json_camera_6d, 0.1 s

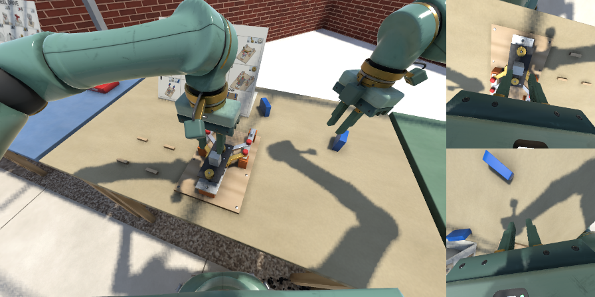R 298 -60 419, -6 64 76, 28 75 -61, 23. L -27 -7 374, 0 63 78, -93 -28 22, 33. Base. Camera 432, 0 -62 -78
{"right": {"position": [0.298, -0.060, 0.419], "rotation": [0.958, -0.174, 0.227, 0.279, 0.745, -0.606], "gripper": 0.023}, "left": {"position": [-0.027, -0.007, 0.374], "rotation": [-0.358, 0.726, -0.586, -0.934, -0.280, 0.224], "gripper": 0.033}, "base": [0.000, 0.000, 0.000]}

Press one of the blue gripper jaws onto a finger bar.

{"right": {"position": [0.275, -0.085, 0.451], "rotation": [0.994, 0.075, 0.085, -0.006, 0.784, -0.620], "gripper": 0.027}, "left": {"position": [-0.071, -0.013, 0.364], "rotation": [-0.358, 0.725, -0.589, -0.934, -0.279, 0.225], "gripper": 0.033}, "base": [0.000, 0.000, 0.000]}
